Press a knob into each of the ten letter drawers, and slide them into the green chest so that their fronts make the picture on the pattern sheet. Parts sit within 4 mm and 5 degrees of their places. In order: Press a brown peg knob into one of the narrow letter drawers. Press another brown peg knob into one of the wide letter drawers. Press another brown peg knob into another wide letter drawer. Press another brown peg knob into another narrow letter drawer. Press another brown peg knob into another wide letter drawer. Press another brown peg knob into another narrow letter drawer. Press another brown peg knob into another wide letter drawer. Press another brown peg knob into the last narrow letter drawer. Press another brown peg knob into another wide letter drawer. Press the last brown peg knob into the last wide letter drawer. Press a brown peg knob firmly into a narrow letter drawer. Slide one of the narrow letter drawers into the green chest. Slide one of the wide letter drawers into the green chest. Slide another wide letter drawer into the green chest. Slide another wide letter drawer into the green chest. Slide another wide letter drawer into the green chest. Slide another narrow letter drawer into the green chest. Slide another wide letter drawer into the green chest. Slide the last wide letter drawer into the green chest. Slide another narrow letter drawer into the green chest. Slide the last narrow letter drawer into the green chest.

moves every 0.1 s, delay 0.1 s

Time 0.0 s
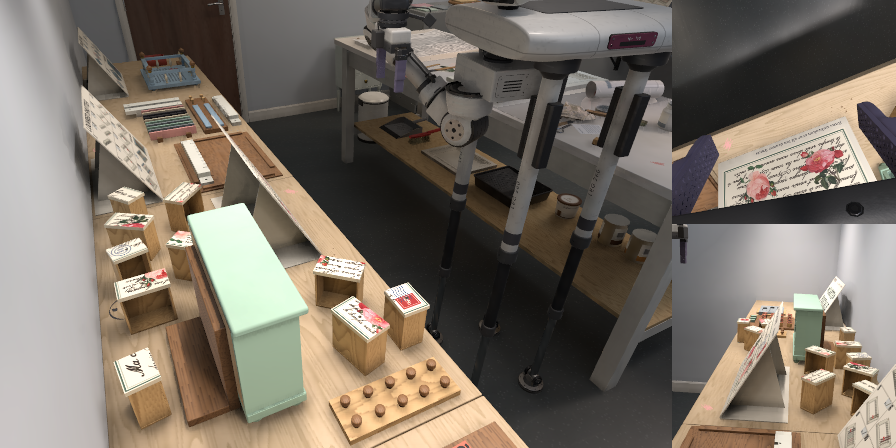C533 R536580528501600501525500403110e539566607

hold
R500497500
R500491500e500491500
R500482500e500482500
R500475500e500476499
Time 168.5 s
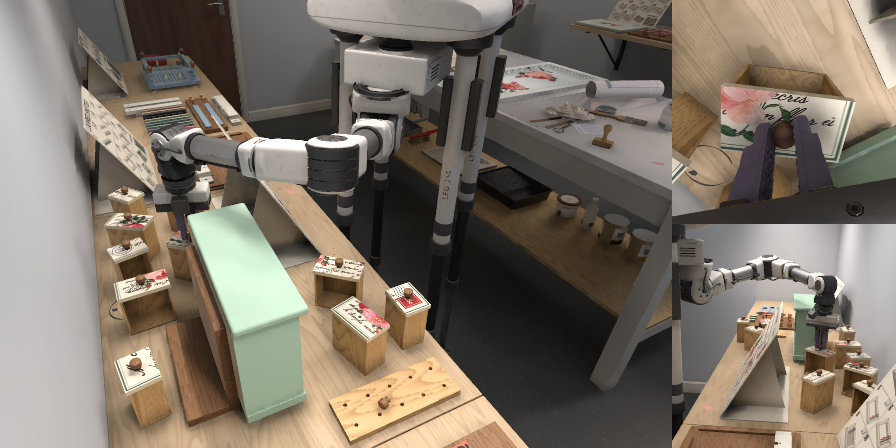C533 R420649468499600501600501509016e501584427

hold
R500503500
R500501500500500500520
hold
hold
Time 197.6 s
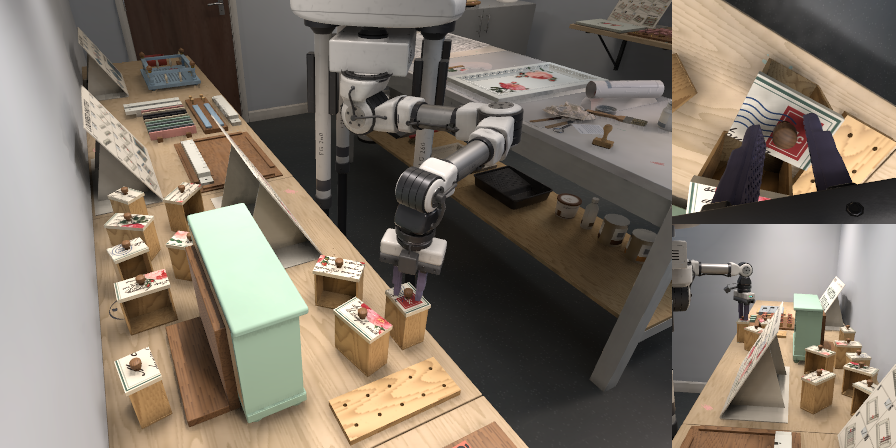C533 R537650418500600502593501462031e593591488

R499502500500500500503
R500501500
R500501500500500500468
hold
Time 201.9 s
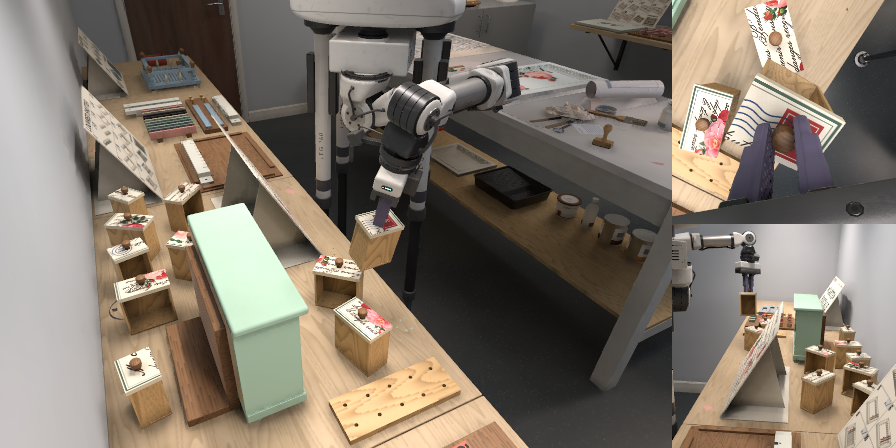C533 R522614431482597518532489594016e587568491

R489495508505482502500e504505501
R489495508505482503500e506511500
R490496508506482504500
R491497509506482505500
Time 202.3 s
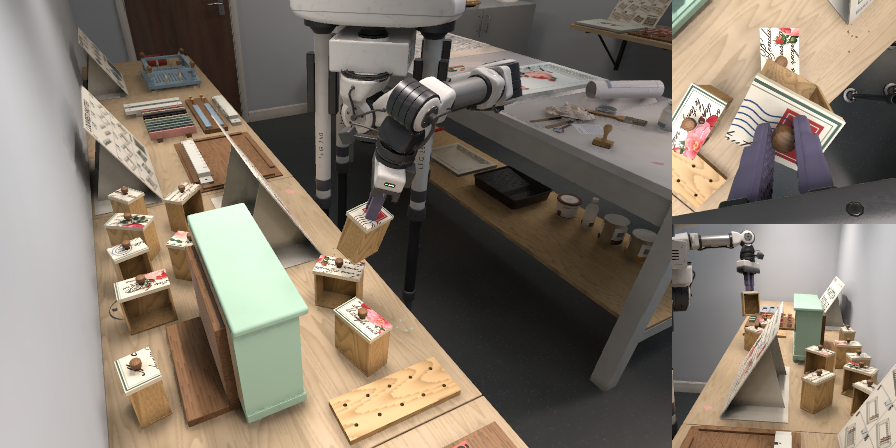C533 R518613434475595519507483598016e589570492

R490498510505483507500
R489500510504485510500
R489501510504486512500
R489501511503487513500
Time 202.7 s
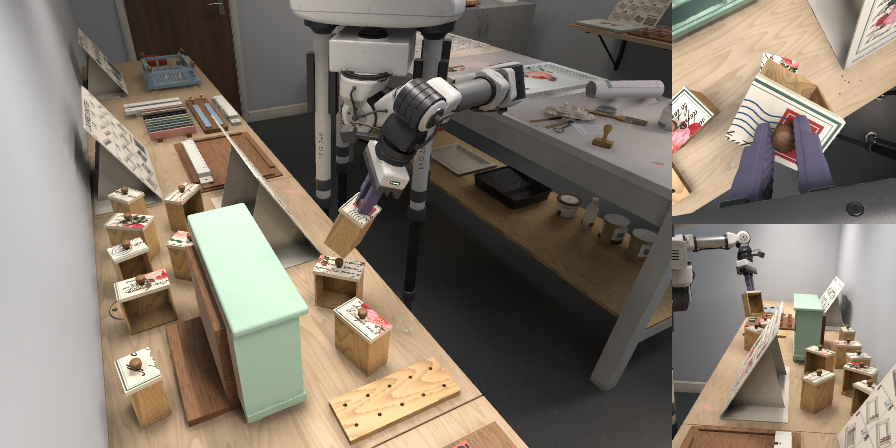C533 R514612438462591518486475596016e593572496

R489501511503487514500
R489501511503487514500
R490500510503487514500
R490500510503488514500
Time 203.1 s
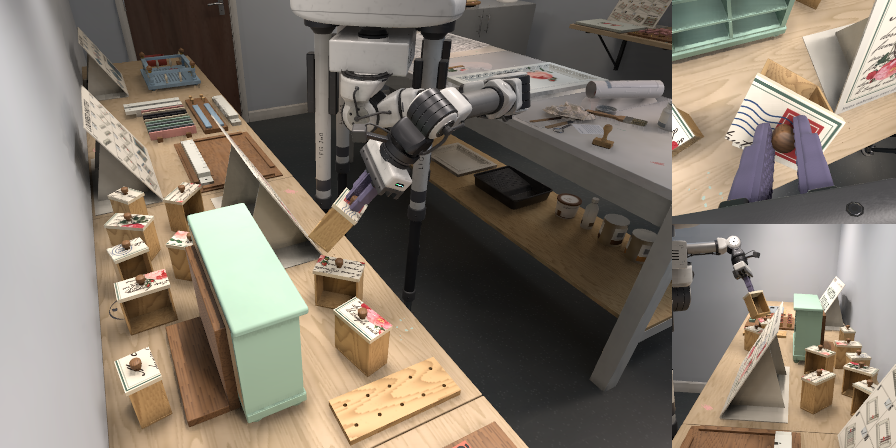C533 R509612442442581513473466590016e600579503

R490500510503488514500
R489501510503487514500
R490501510503487514500
R490500511503487514500
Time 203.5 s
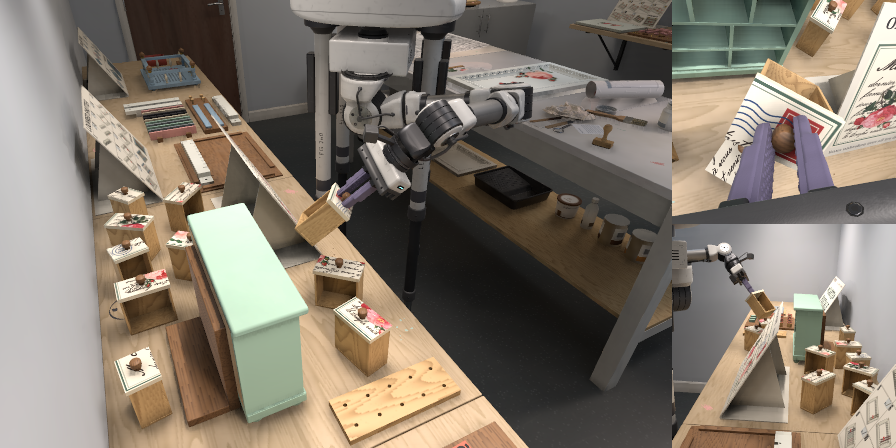C533 R505613446426567504465457583016e606587512

R490500511503488514500
R490501509503488514500
R491504507502489514500
R490507504501490513500
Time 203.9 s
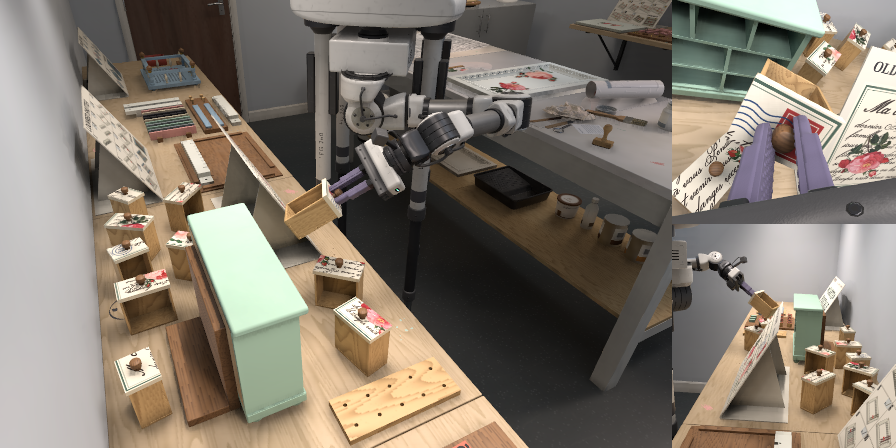C533 R501613451415551492461446574016e611596521

R489509502500492512500
R489511501499493511500
R490513501499493511500
R490513500499494510500
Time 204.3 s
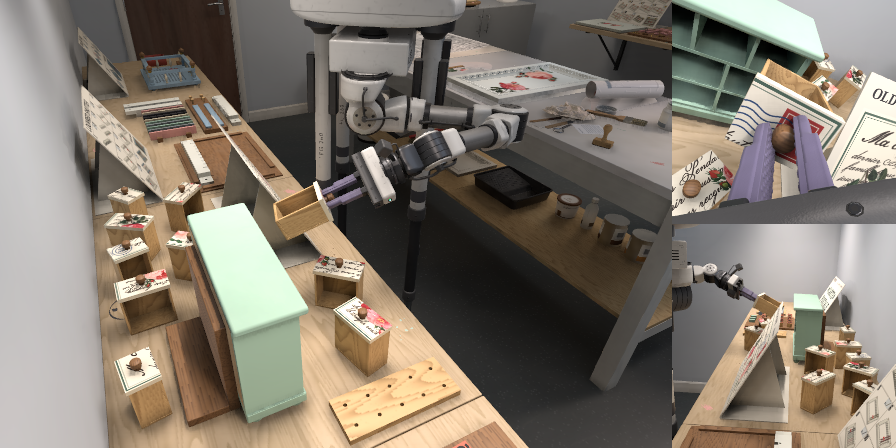C533 R497616452409538483462439569016e612606527

R490513499498495508500
R490512499498496507500
R491511499498497506500
R493508499499498505500
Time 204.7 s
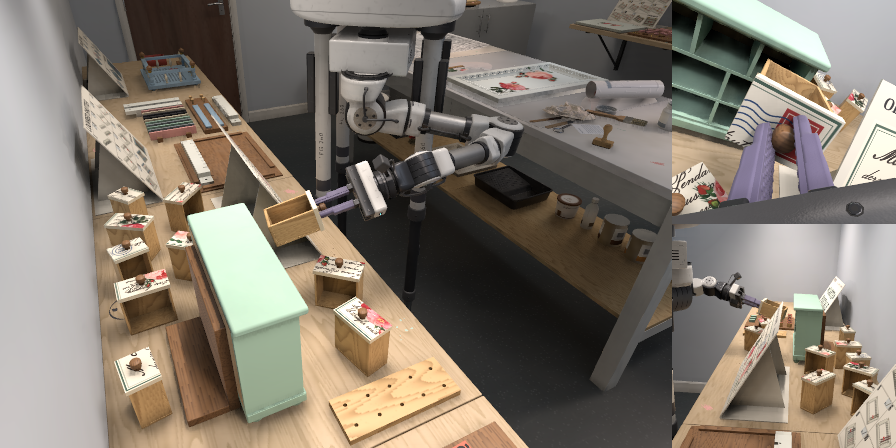C533 R492622452406524474465435568016e612616530

R495506500499498503500
R496504500500498502500
R498502500
R499501500500500501500
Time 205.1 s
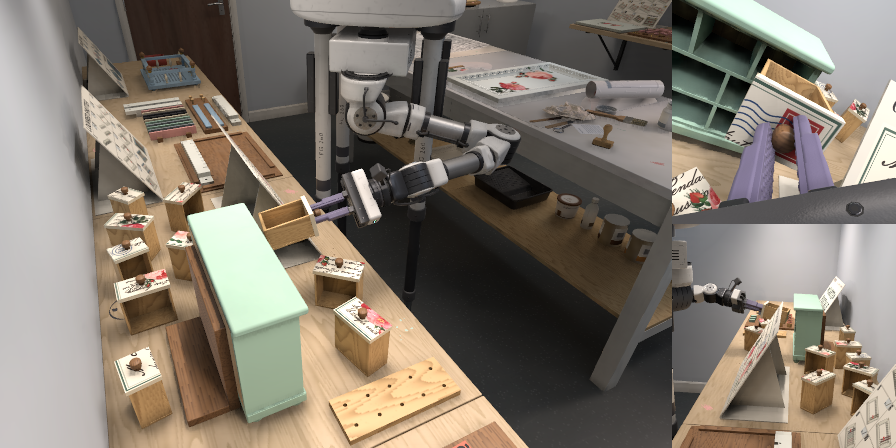C533 R490624451406519471466434567016e611620530

hold
hold
hold
R498500498499500500500
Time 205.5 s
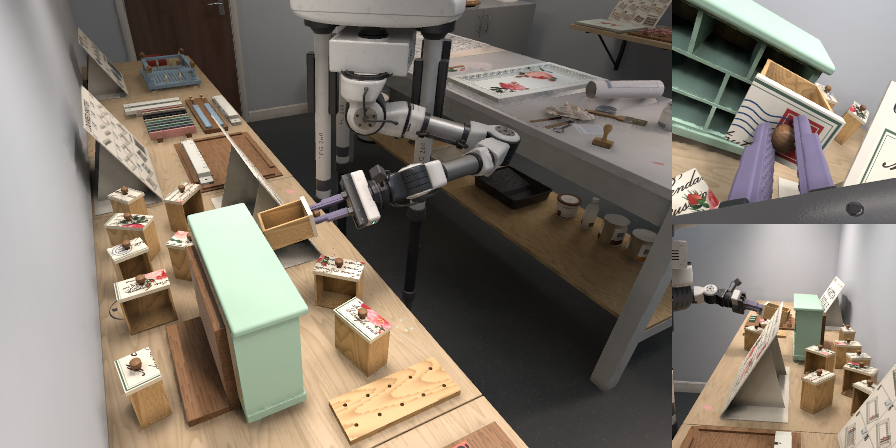C533 R490625451406518471466434567016e611621530

R495499497
R492499496
R490499496
R491500496
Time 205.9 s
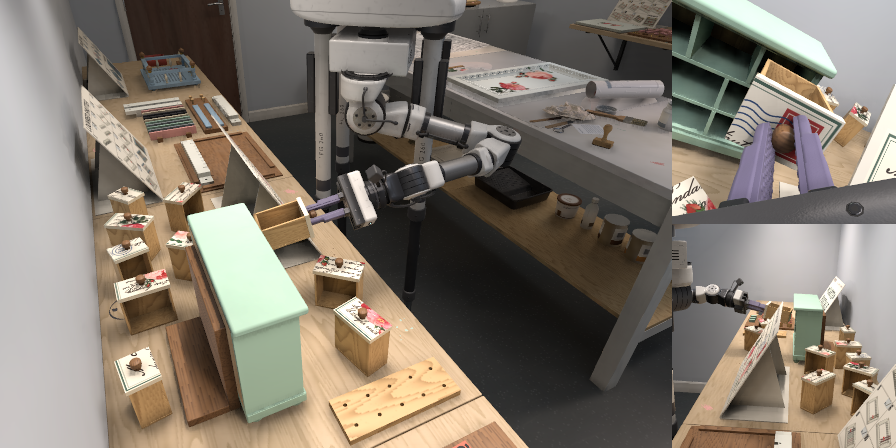C533 R487624450406518470466435568016e611620527

R492500497
R494500497
R495499497
R497498497
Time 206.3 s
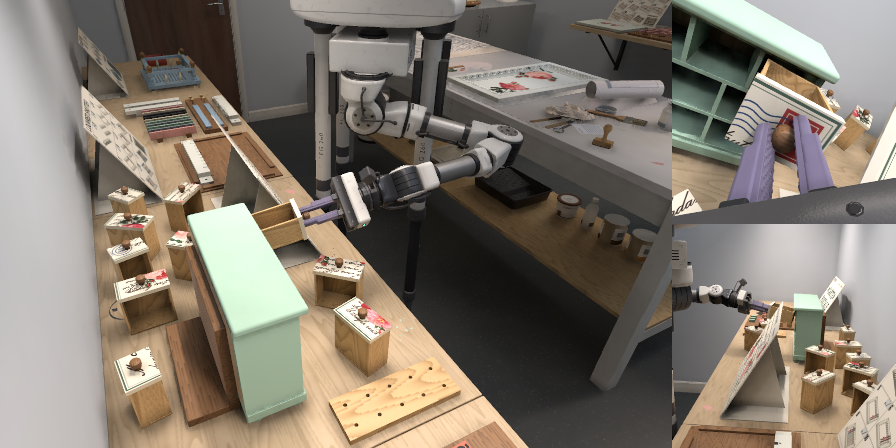C533 R484625449406518470466435568016e610618523

R499497497
R500498497500499501500
R499499498
R498501500499498503500
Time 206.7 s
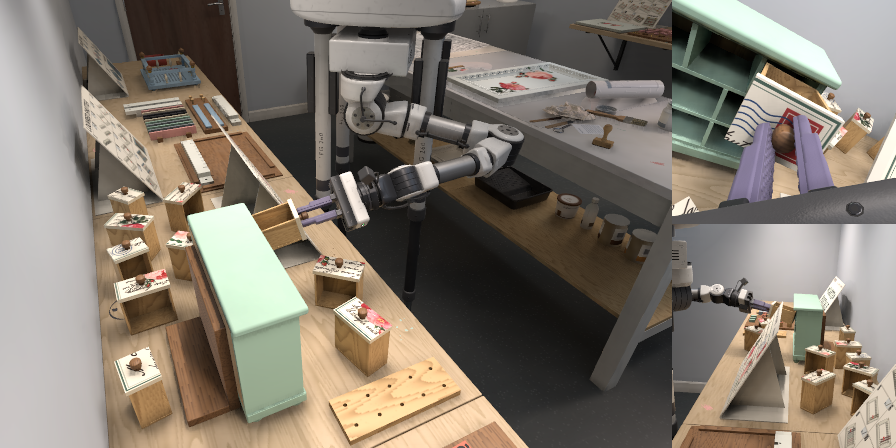C533 R484624447406517470466434567016e610617521

R497503501498498504500
R495505501498496505500
R494507502498496506500
R492508502498495507500
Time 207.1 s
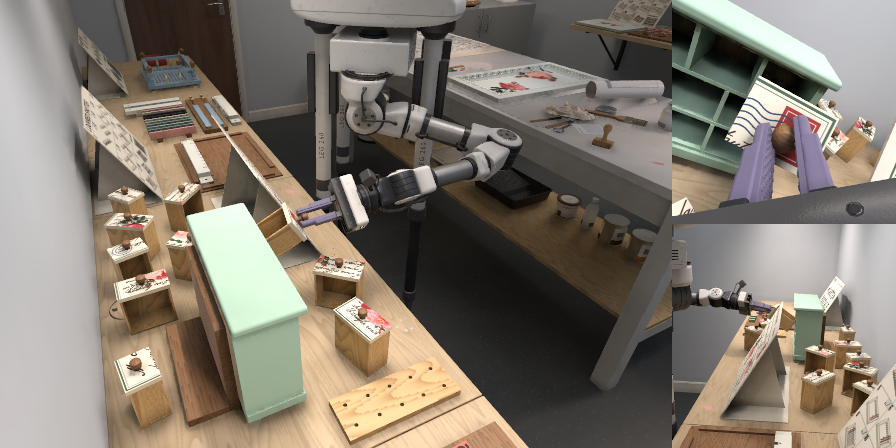C533 R484624448407513466467434568016e610621523

R490508501498496507500
R489508500497495506500
R488508499498496505500
R488507498498497504500
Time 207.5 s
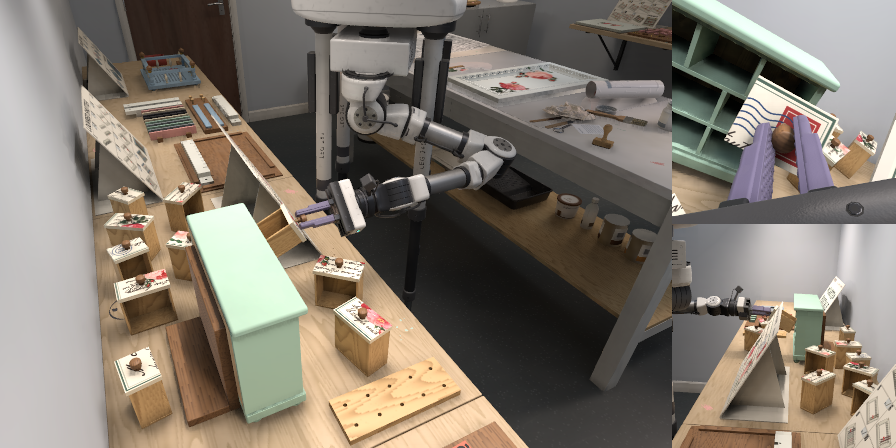C533 R483627450409502459468434568016e609628527

R489506495499497503500
hold
R488504494500500501500
hold
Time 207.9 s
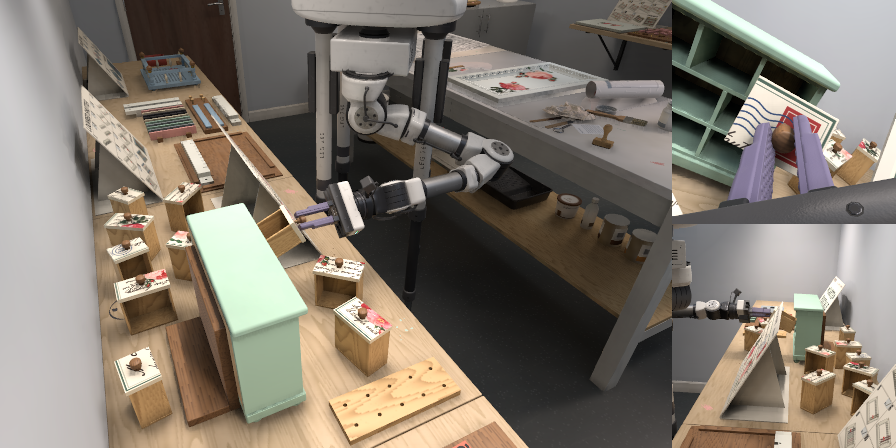C533 R482628451410499456468434568016e608632529

hold
R489504494
R489504494501500500500
R490503494501500499500
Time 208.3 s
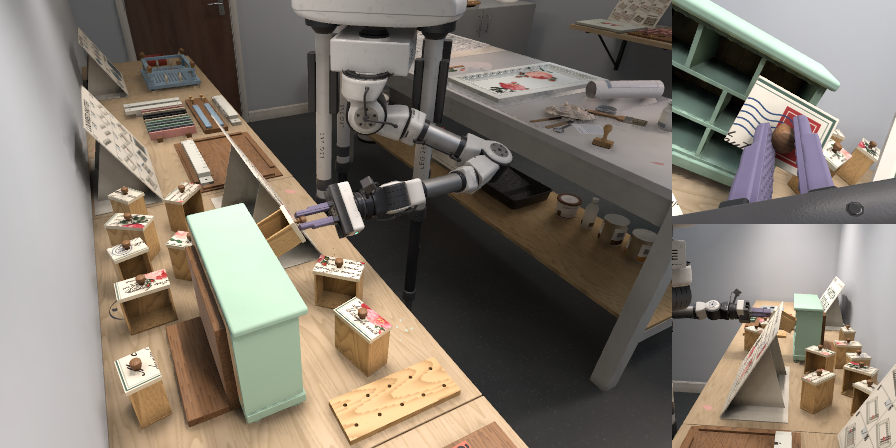C533 R482628451410499457468434568016e608633530

R491503494502501498500
R491503495502501497500
R491503495502501496500
R491503495503501495500
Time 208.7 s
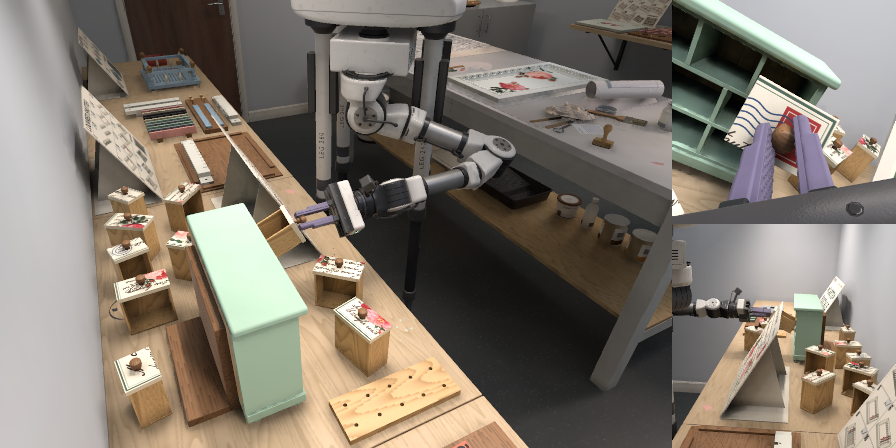C533 R482628451409502458467434567016e609628528

R491503495503501495500
R491503495503501495500
R491502495502501495500
R491502495502501495500
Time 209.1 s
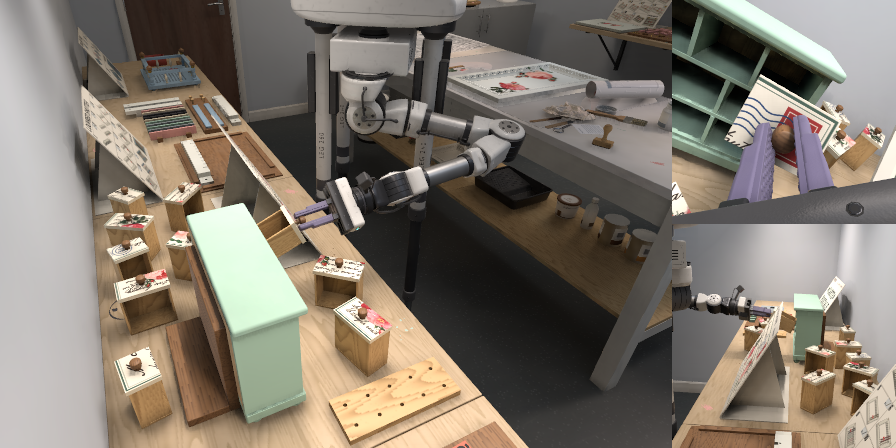C533 R482628451409511459462434565016e611615524

R491502495502501495500
R491502495502500496500
R491502495502500497500
R491501495501500498500
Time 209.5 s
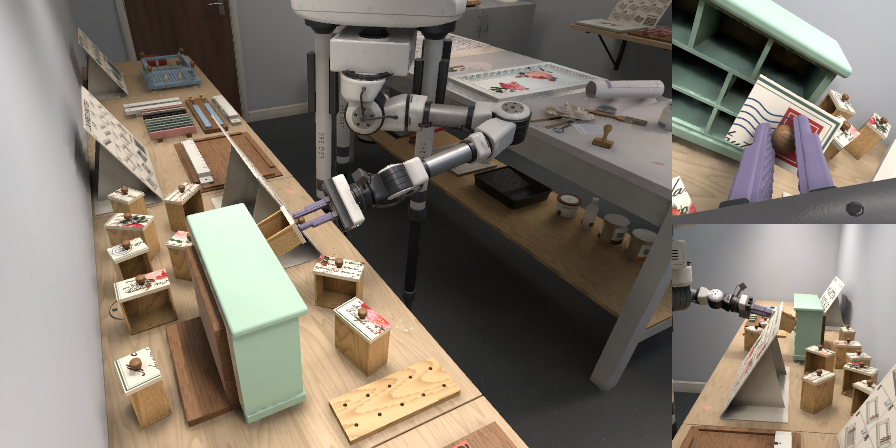C533 R482628450410520460458435563016e611602520

R491501495500501499500
hold
hold
R491501495500500501500
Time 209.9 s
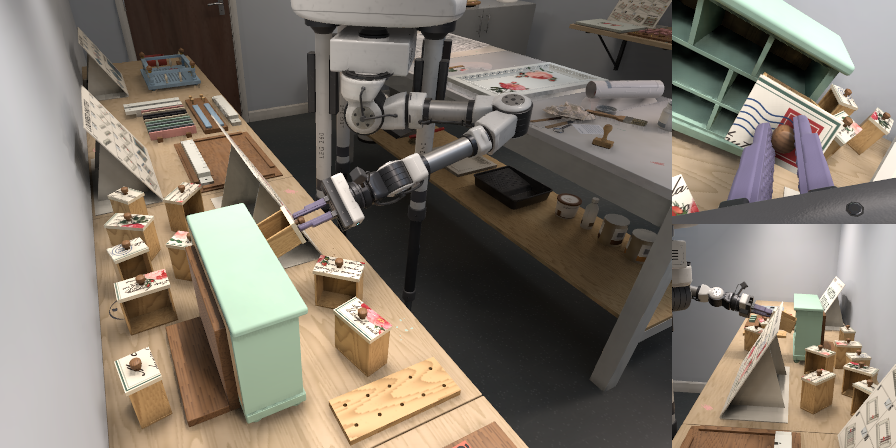C533 R482629450411523461456435562016e610596518

R491501495500500500500
R491501495500500499500
R491501495501500498500
R490502495501500497500
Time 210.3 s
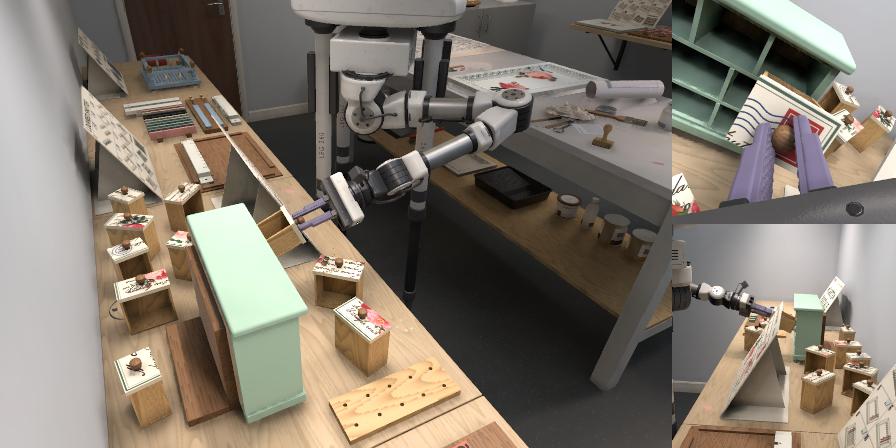C533 R482628450411525461455435562016e609593518

R491502495501500497500
R491502494501500497500
R490501494501500497500
R490501494501500497500
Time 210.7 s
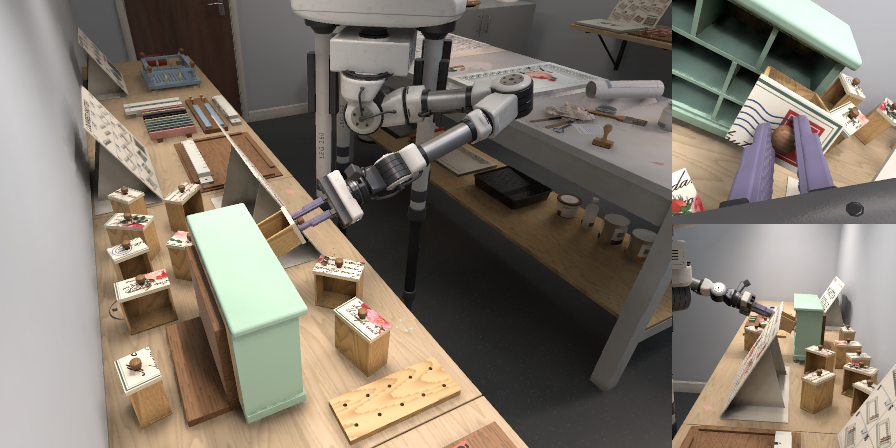C533 R481629450413532462451437560016e607584516

R491502494501501498500
R491503494501501498500
R491503494501500498500
R491503494501500498500
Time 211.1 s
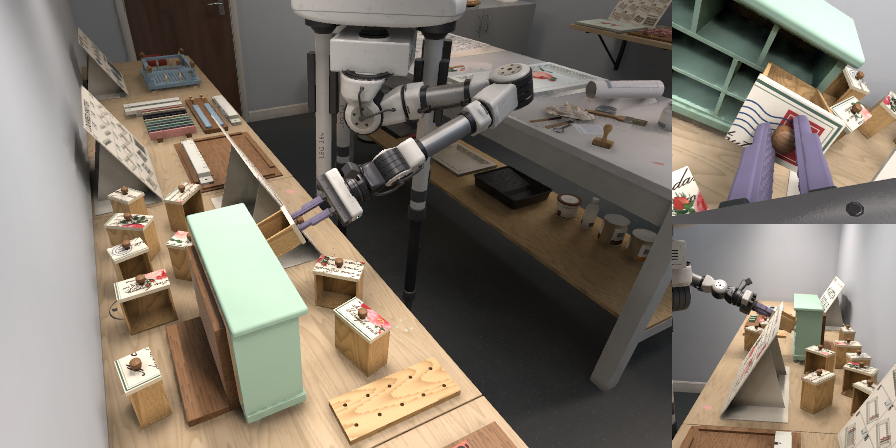C533 R481629450415537464448438559016e605578514

R490504494
hold
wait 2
R492503495
R493502496
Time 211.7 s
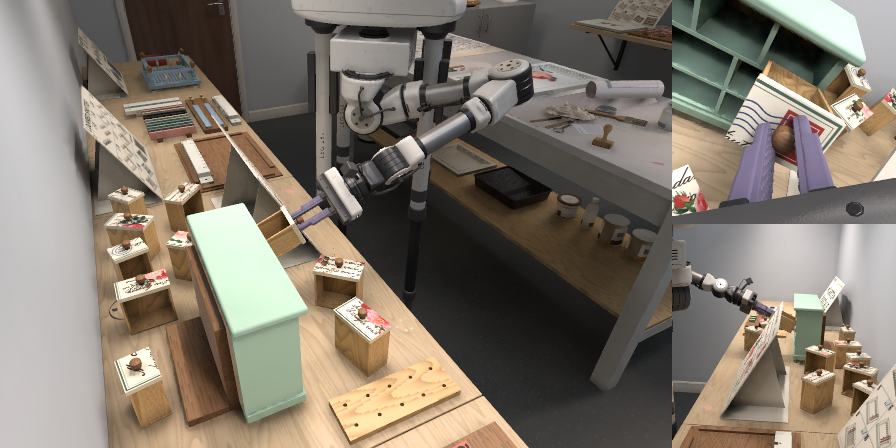C533 R481629450415538464447439559016e604576514

R495501497
R496500498
R498500499
R500500500
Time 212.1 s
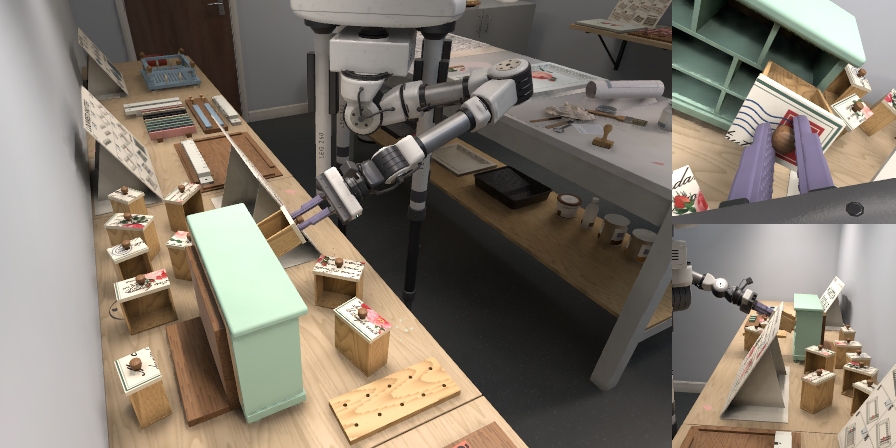C533 R481628450415539464447439559016e604575515

R502499500
R503498501
R505498502
R507498503
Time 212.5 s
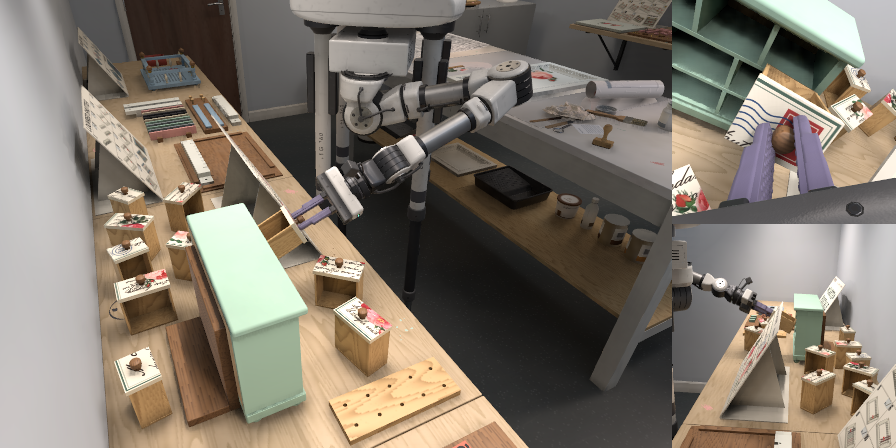C533 R482628450415538464447439559016e605576516

R507498502500500502500
R505498502499500504500
R503500501498501506500
R503501501498501506500
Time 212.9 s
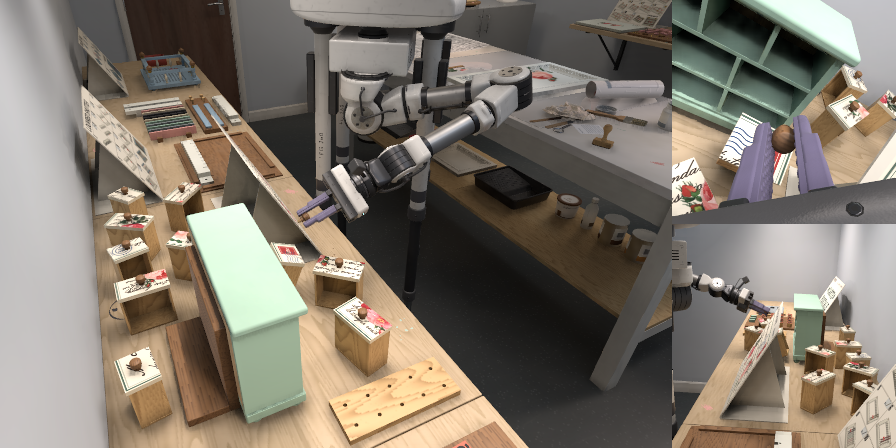C533 R484627451414537464448438559016e608582520

R503501500498501507500
R503500500498501507500
R503500500498501507500
R503500500498501506500
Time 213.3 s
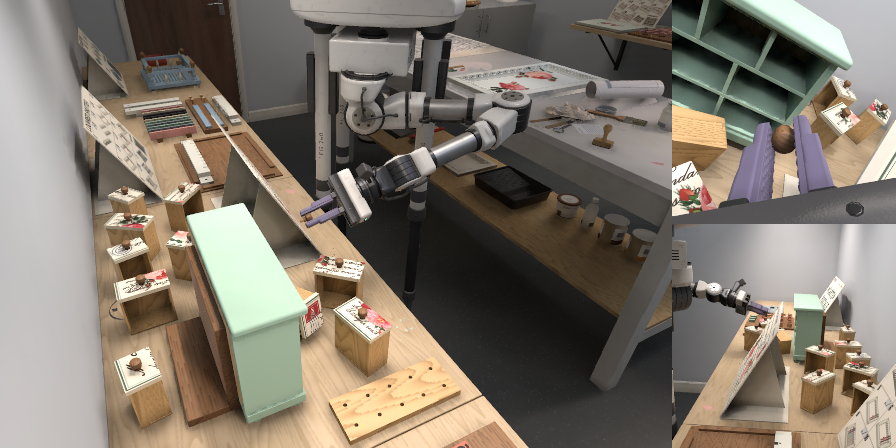C533 R486627451410526464456435562016e612599524

R503500500498501506500
R502501500498501507500
R501502499498500507500
R501502499498500507500
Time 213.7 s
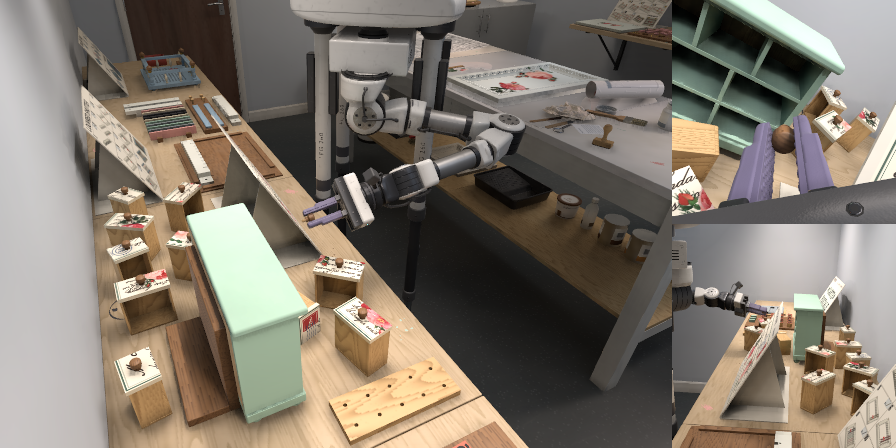C533 R487627451408517465463433564016e612615528

R501502499497501506500
R500503499497501507500
R499503498498501507500
R498504498498500507500
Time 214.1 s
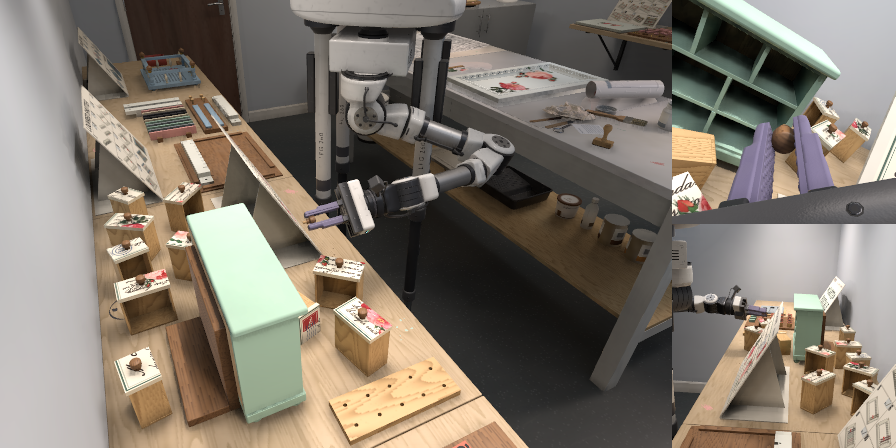C533 R487628451407508465469432566016e609631532

R498504498498500506500
R498504499498500506500
R498503500498501506500
R498503500498501505500
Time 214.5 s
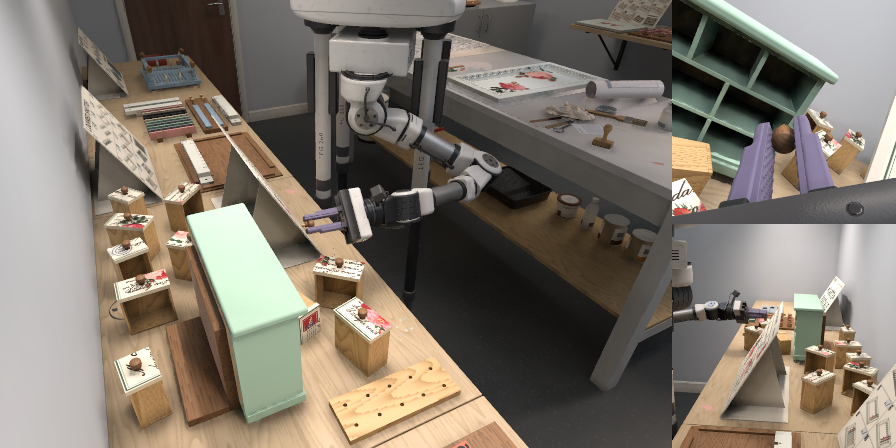C533 R486630450406497465477431569016e604644535

R499503499498500504500
R499502499499500504500
R499501500499500504500
R499501500
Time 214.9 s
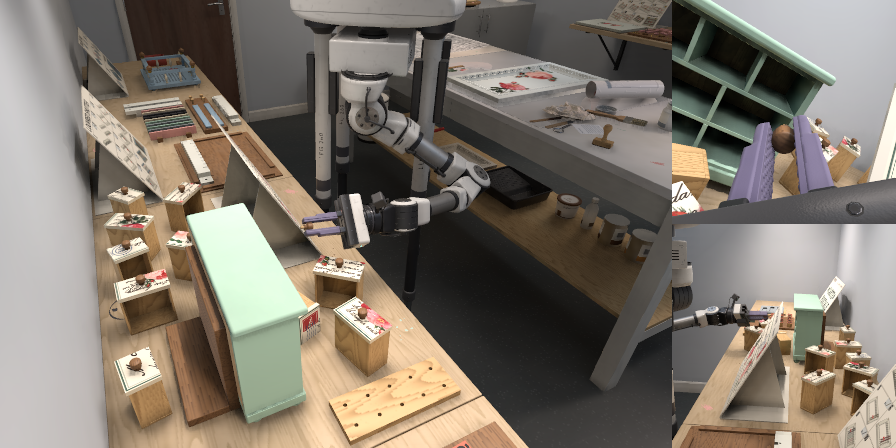C533 R486631450407489466482432571016e598653538

R500501500499500502500
R501501499
hold
hold
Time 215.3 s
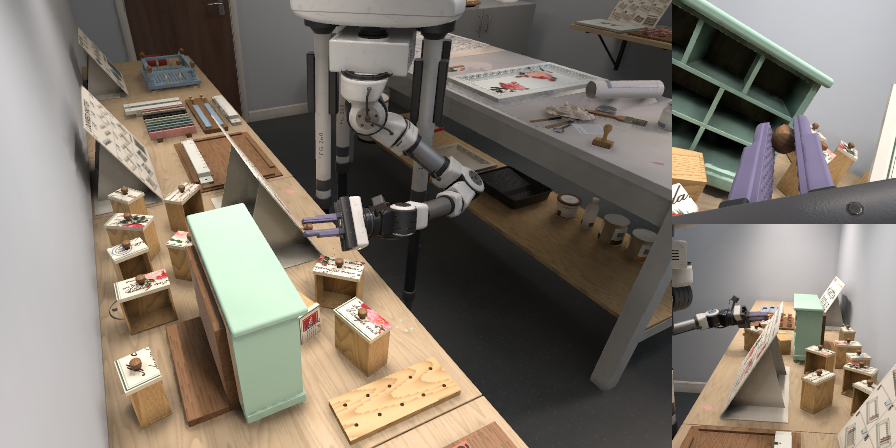C533 R486631450407486466484432571016e596657539

hold
Re495507501
Re488515504
Re483521506
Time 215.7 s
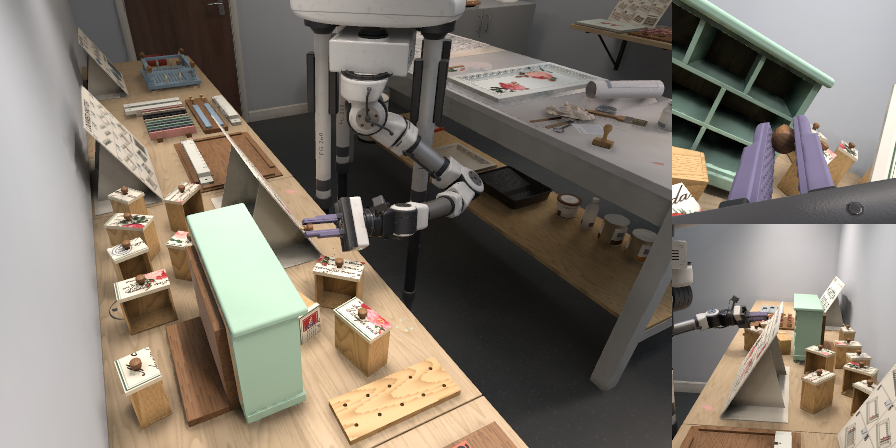C533 R486631450407486466484432571016e595658539

Re480522506
Re478524506
R500500500e475524505
Re475523504
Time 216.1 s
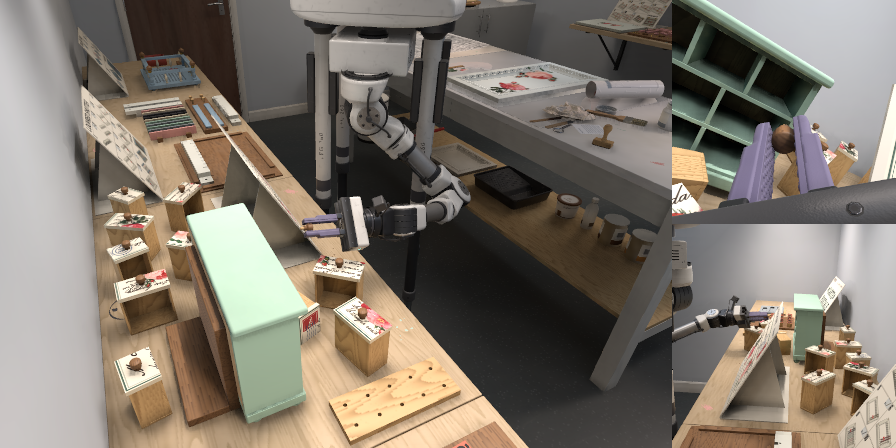C533 R486631450407486466484432572016e587667542

hold
R500499499501500498500e497502498
R502498497502500496500
R503497496503500495500
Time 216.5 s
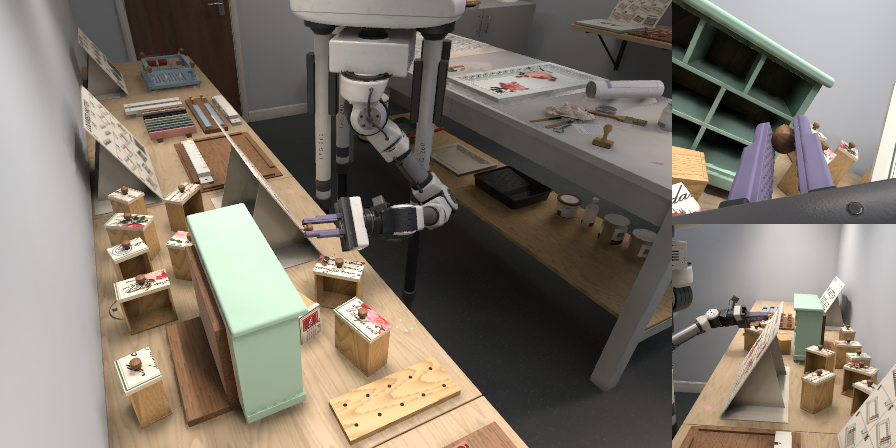C533 R486631450407486466484432571016e581673543

R504496496504499493500
R505494495505498491500
R507494493506498488500
R508494490507498486500
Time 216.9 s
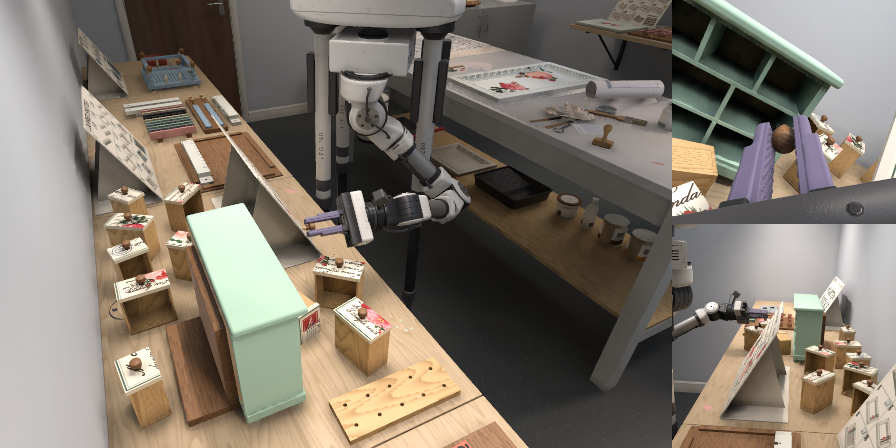C533 R487630448406496465477430568016e590664538

R511496486508497485500
R514498482509497484500
R516499480509497484500
R516499479509497483500
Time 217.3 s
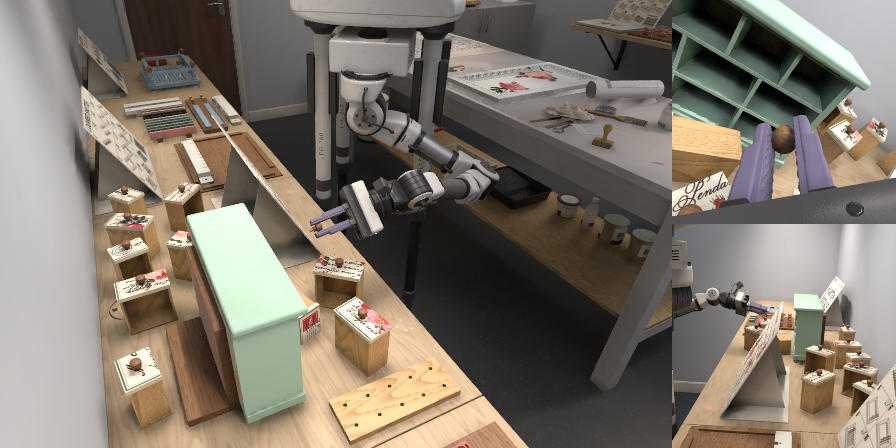C533 R492628442410522463459430558016e603643527

R517500480509497483500
R518500480509497483500
R518501480509497483500
R517500479509497483500
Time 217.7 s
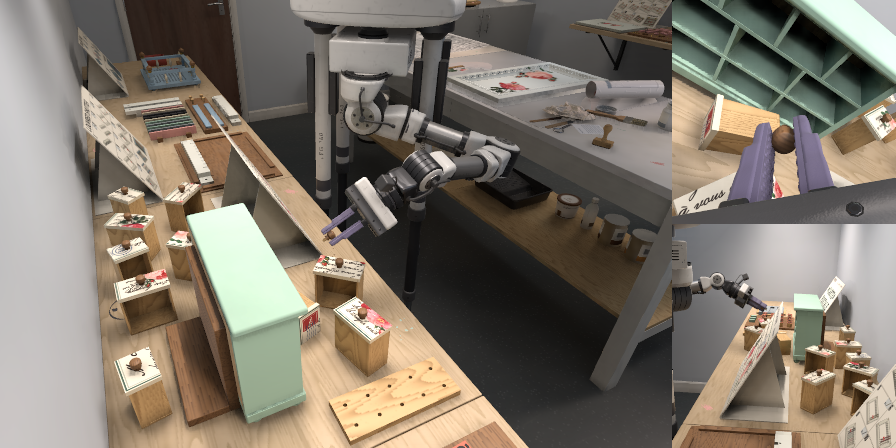C533 R499628434420548464440435547016e608621517

R517499479509497483500
R518499480509497483500
R520499478509497484500
R521499476509497484500
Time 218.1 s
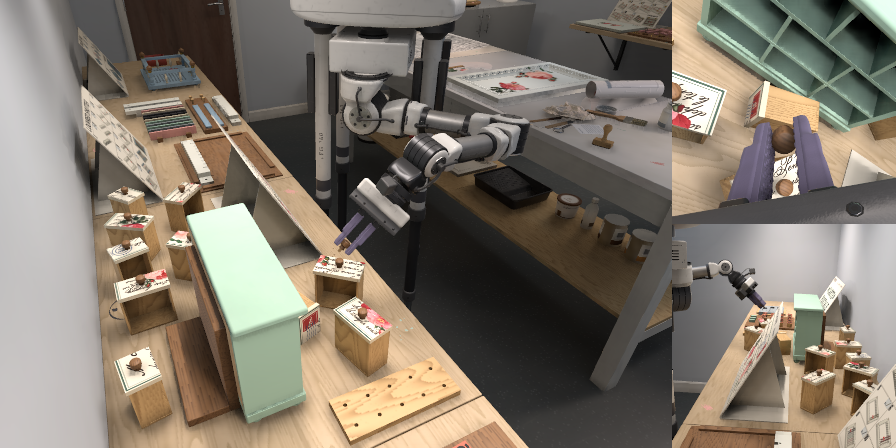C533 R506628425435570468424446537016e606602507

R523502472509497483500
R524505469509497483500
R526507466509497483500
R529508463509497483500
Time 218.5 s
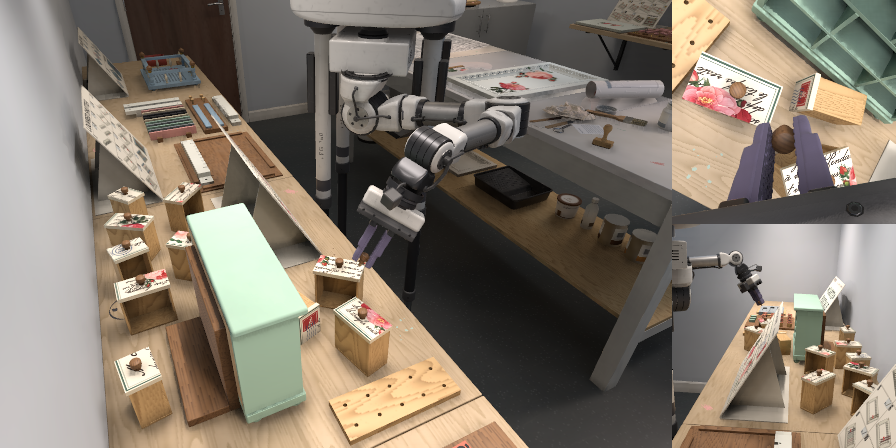C533 R515629414455586477412461527016e599589497

R530508462508498483500
R530510461508498483500
R530514461508497484500
R530519461508497485500
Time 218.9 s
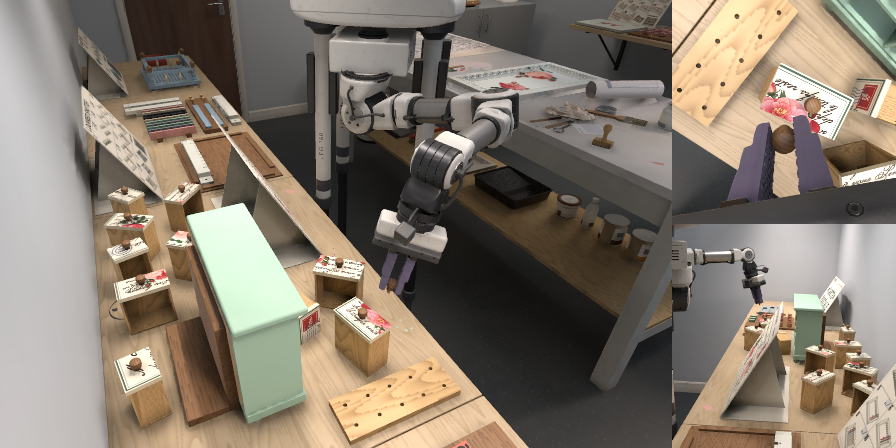C533 R525631401474595486405477522016e586581484

R528527464506498487500
R524536470505499489500
R518541478503499492500
R511542484502499494500
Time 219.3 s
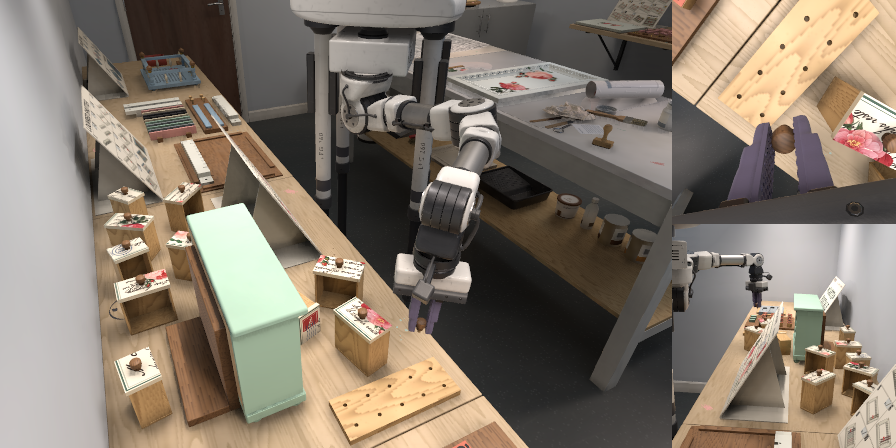C533 R538642384495600497401496517016e572584471

R506539490
R502536495
R501531497
R501526497
